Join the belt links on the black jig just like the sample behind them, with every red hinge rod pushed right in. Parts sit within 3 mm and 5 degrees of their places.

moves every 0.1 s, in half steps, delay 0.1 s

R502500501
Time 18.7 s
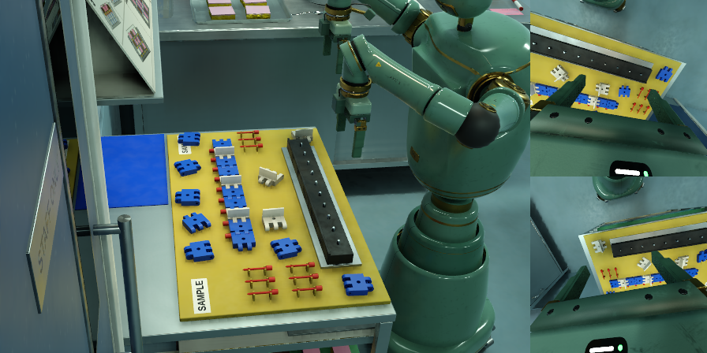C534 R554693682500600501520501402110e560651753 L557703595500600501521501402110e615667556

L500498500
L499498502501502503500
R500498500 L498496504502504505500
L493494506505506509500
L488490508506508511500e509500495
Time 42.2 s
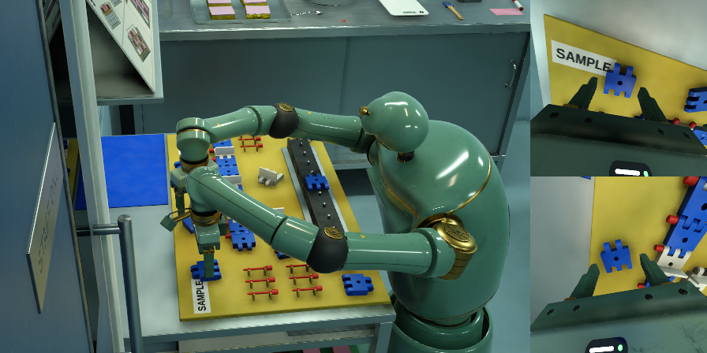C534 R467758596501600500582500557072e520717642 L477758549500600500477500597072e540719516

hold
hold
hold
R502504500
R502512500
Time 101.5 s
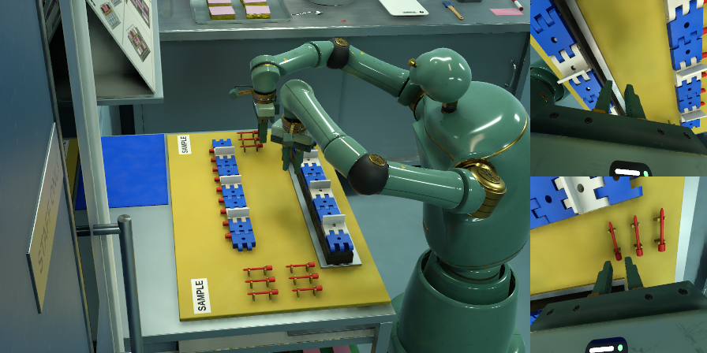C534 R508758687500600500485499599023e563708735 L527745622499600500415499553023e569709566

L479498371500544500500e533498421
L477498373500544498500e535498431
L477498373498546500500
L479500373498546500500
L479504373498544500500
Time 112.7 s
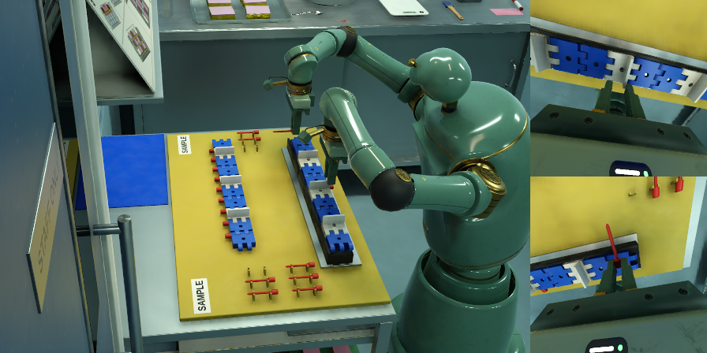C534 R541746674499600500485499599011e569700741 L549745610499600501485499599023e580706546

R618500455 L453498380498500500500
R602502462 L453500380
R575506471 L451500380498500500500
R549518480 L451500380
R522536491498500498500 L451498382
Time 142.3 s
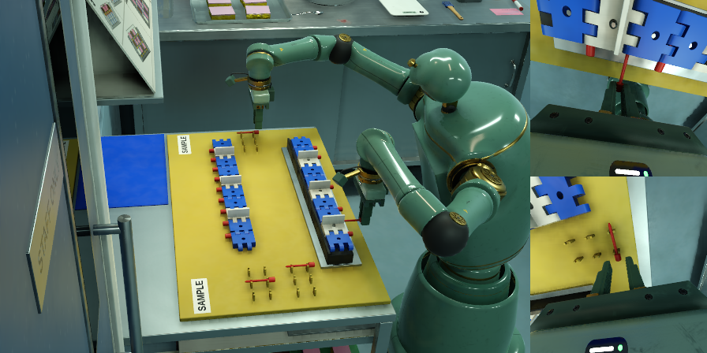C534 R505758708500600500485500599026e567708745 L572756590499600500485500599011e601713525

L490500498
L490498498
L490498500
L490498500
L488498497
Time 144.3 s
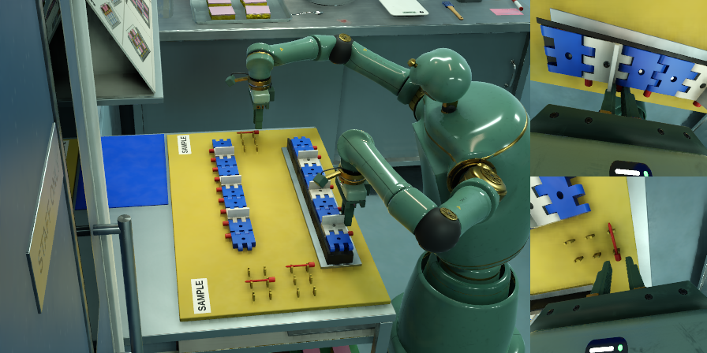C534 R505758708500600500485500599026e567708745 L561756588500600500485500599011e597713527

L498500500500500502514
L498500500500500502512
hold
hold
L500492500
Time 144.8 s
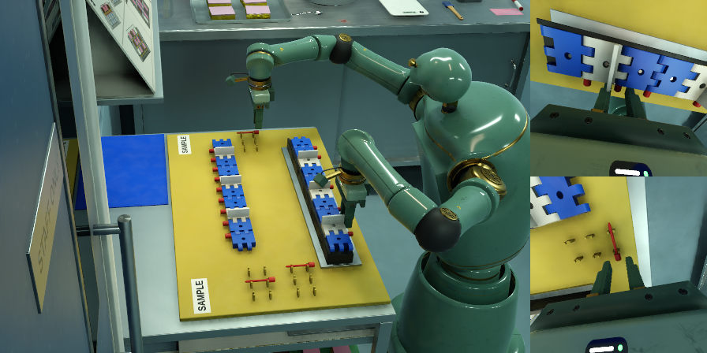C534 R505758708500600500485500599026e567708745 L561756588499600500485500599025e597713527

L502476500
L502458500
L502442500
L498448496
L495470488
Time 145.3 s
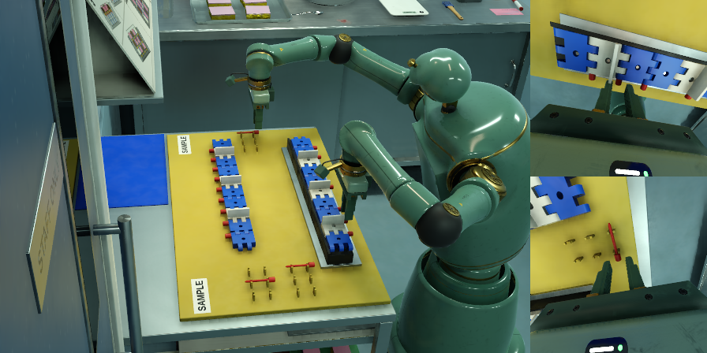C534 R505758708500600500485500599026e567708745 L561746588499600500485500599023e598708528

L481490469500500498503
L464498442
L447500420
L436504403e520498489
L434518401498500500500
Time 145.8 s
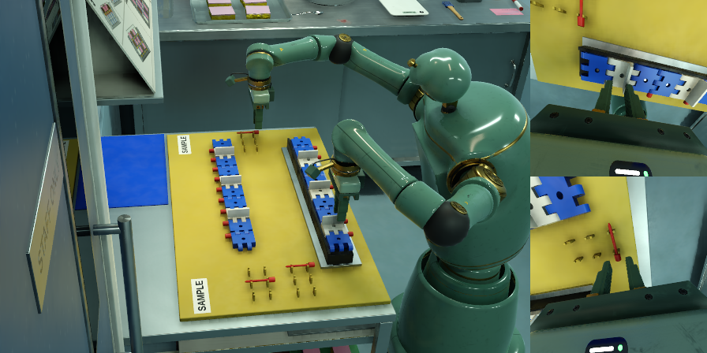C534 R505758708500600500485500599026e567708745 L550745572500600501485499599026e602708526

L440538405
L451550424
L468548449
L483534473
L494516490
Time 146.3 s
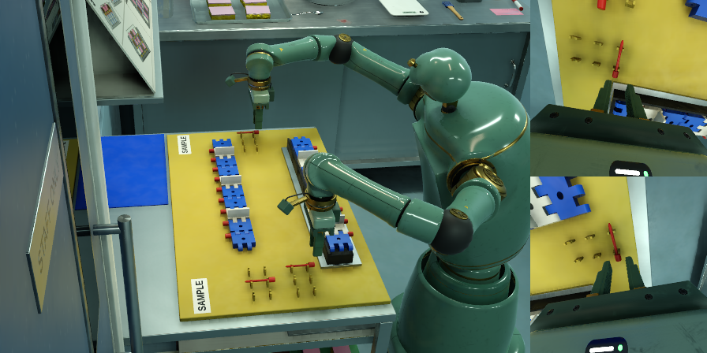C534 R505758708500600500485500599026e567708745 L539755555500600500485500599026e603713524

L500504498
hold
hold
hold
L502506502
L504512502
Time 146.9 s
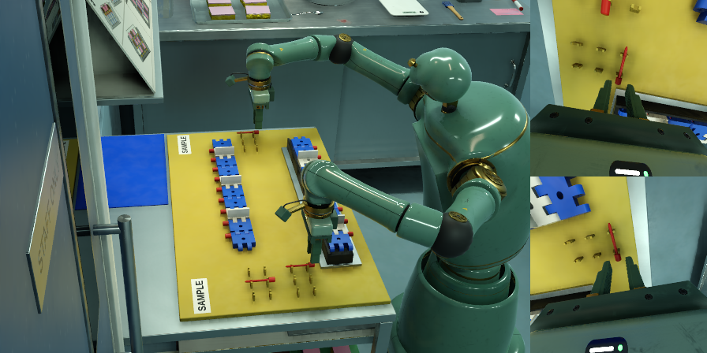C534 R505758708500600500485500599026e567708745 L539756555499600500485500599026e603713524

L504522500500498500500
L502528500
L502526500
L502516500
L502508500
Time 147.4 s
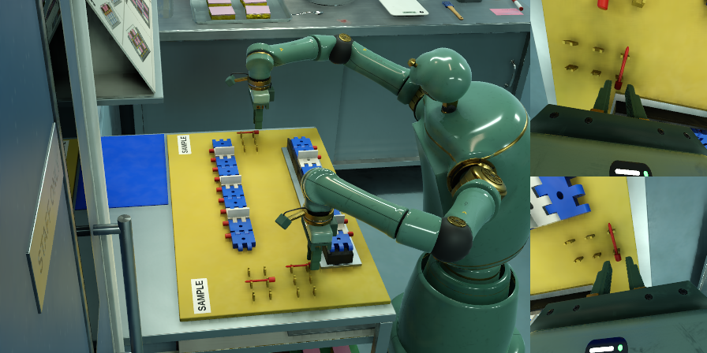C534 R505758708500600500485500599026e567708745 L539763555500600500484500599026e603716523

hold
hold
hold
L502498500500500500475
hold
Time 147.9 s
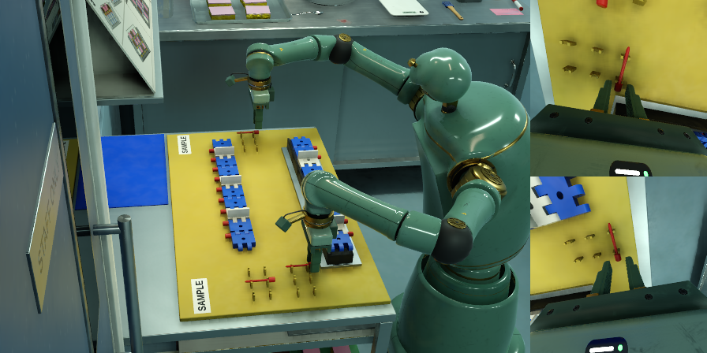C534 R505758708500600500485500599026e567708745 L539763555500600500484500599012e603716523

hold
L500498502
L500490502
L500476502
L504450508
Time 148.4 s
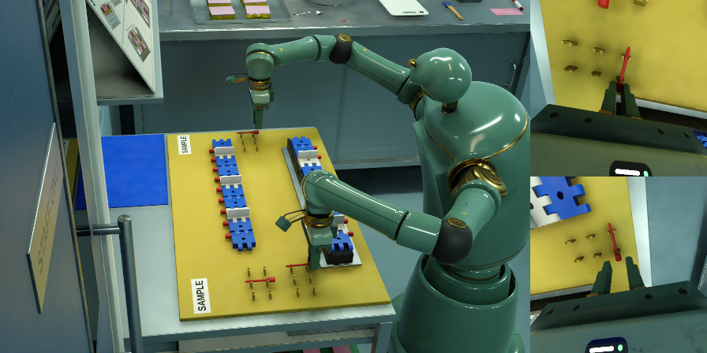C534 R505758708500600500485500599026e567708745 L539760555500600500484500599011e603716523

L511426520
L524422543
L541434572
L552458592
L560480607
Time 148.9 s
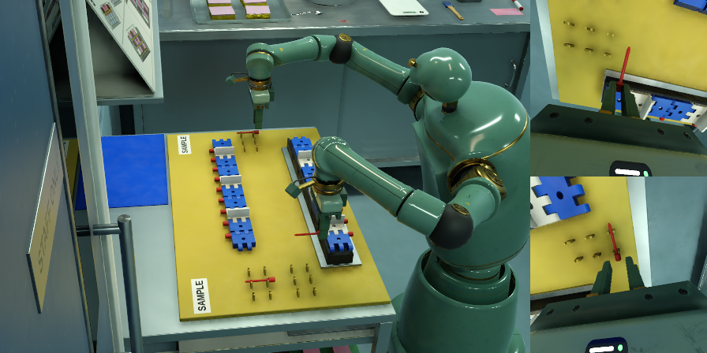C534 R505758708500600500485500599026e567708745 L548744572499600499484501599011e602708526

L563496611
L563500613
L565500615e456488536
L565500615504502498500e452486544
L561502611
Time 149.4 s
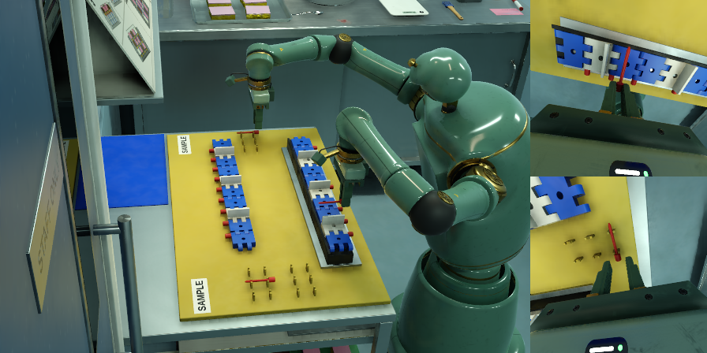C534 R505758708500600500485500599026e567708745 L564744601499600499485501599011e592705535

L556504598
L545516578
L530534551
L517548527
L508550510
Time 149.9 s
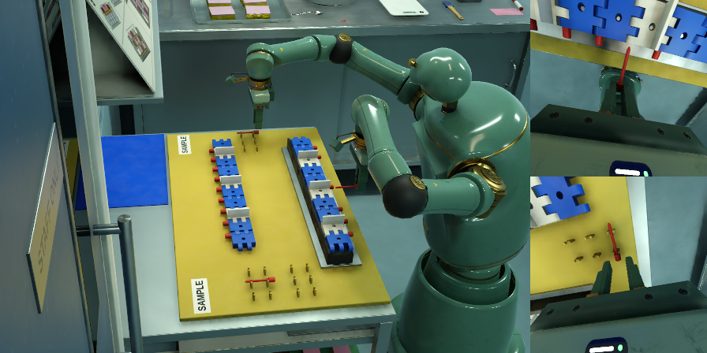C534 R505758708500600500485500599026e567708745 L572752616500600499485501599011e581706545

L504538502
L502520500
L500508500
hold
hold
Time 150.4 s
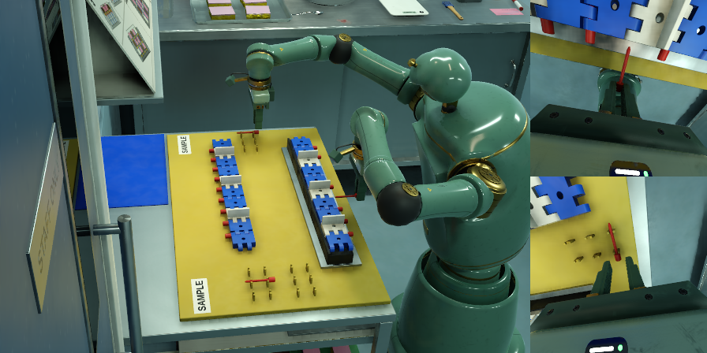C534 R505758708500600500485500599026e567708745 L572756616500600500485500599011e580710545

hold
R502500500 L500498498
R502504500 L496500496500500502500
R500508500 L492502496
R500510500 L492500498
R502510500 L490500498
R502508500 L490500498
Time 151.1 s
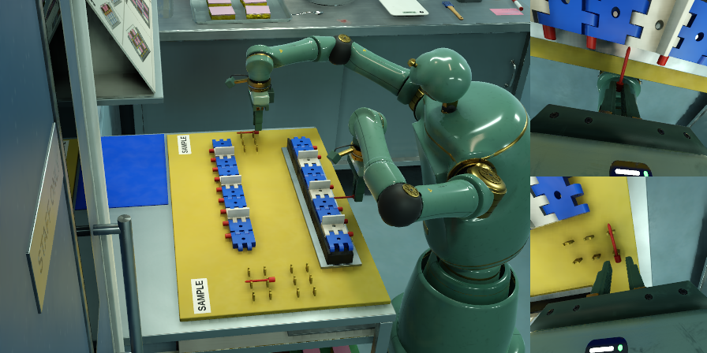C534 R505760708500600500485500599026e567710745 L570757615499600500485500599011e580710544

R502508500 L490498498
R500510500 L490498500
R502510500 L490498500
R502510500 L490500500
R502510500 L490500498
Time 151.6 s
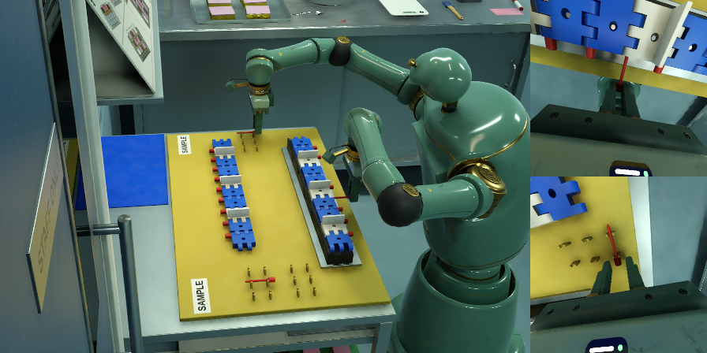C534 R505763708500600500485500599026e567711746 L567757614499600500485500599011e580710544

R500508500 L490500498
R500506500 L490498498
L490498498
L490498498
L490500500
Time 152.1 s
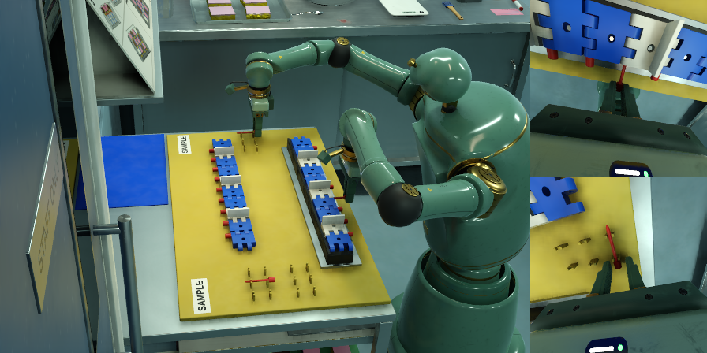C534 R505764708500600500485500599026e567712746 L564757614500600500485500599011e580710544

L490500500
L490500498
L490498498
L490498498
L490498500
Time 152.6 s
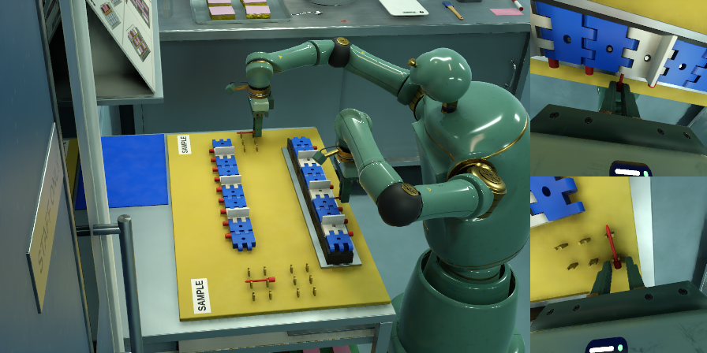C534 R505764708500600500485500599026e567712746 L561756613499600500485500599011e580710544

L490500500
L490500498
L490500498
L490498498
L490498498
